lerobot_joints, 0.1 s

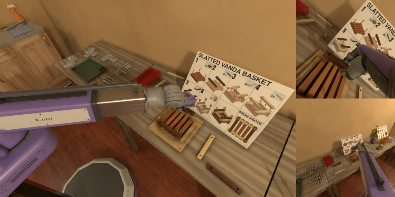R joints 47 79 133 28 -52 -49, 576 -439 882, 0 2 -100, 98 -17 0, 15, tips 15 32 122, 23 62 123, 6 62 122, -8 30 71, -17 31 63. Torso joints 697. Base. Camera 129 -619 1485, 51 45 -73, 53 -83 -14
{"j1.pos": 46.7, "j2.pos": 79.2, "j3.pos": 132.5, "j4.pos": 28.3, "j5.pos": -52.1, "j6.pos": -48.5, "grip.pos": 16, "thumb_x.pos": 14.9, "thumb_y.pos": 32.1, "thumb_z.pos": 122.1, "index_x.pos": 23.2, "index_y.pos": 62.3, "index_z.pos": 122.8, "middle_x.pos": 6.1, "middle_y.pos": 62.0, "middle_z.pos": 122.4, "ring_x.pos": -8.5, "ring_y.pos": 29.7, "ring_z.pos": 71.3, "little_x.pos": -17.4, "little_y.pos": 31.0, "little_z.pos": 63.3, "t1.pos": 697.0, "forward.pos": 0.0, "left.pos": 0.0, "turn_left.pos": 0.0}

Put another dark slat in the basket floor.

{"j1.pos": 46.8, "j2.pos": 78.6, "j3.pos": 136.7, "j4.pos": 28.5, "j5.pos": -52.2, "j6.pos": -48.6, "grip.pos": 0, "thumb_x.pos": 15.4, "thumb_y.pos": 37.3, "thumb_z.pos": 120.5, "index_x.pos": 23.0, "index_y.pos": 60.6, "index_z.pos": 122.6, "middle_x.pos": 6.1, "middle_y.pos": 59.3, "middle_z.pos": 121.8, "ring_x.pos": -8.6, "ring_y.pos": 29.6, "ring_z.pos": 69.9, "little_x.pos": -16.6, "little_y.pos": 31.2, "little_z.pos": 63.9, "t1.pos": 696.9, "forward.pos": 0.0, "left.pos": 0.2, "turn_left.pos": 0.0}
